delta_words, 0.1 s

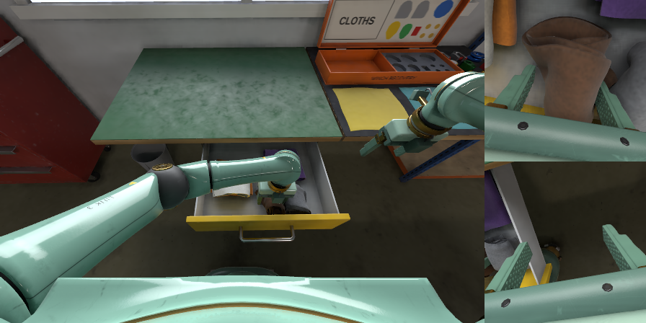R 401 408 296, 0 99 14, 100 0 0, 90. L 101 601 219, -5 100 -8, 100 5 1, 73. Base. Head 0 57. Camera 1280, 0 84 54, 100 0 0

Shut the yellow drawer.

R right 0 L left 6 up 1 tipright 1 open 12 B500500500 E501500
